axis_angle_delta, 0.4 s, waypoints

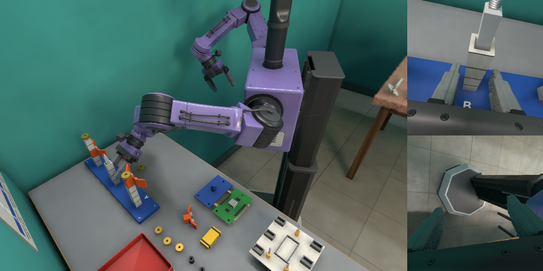R 255 -222 192, -49 -1 -87, -86 16 48, 94. L 600 284 72, 43 72 -55, 85 -52 0, 46. Base. Camera 86 804 758, 21 -74 -64, -97 -22 -6

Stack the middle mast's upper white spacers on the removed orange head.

right position: 0.0 0.0 0.0
left position: -0.1 0.0 -0.1; gripper: 0.0
base: 0.0 0.0 0.0
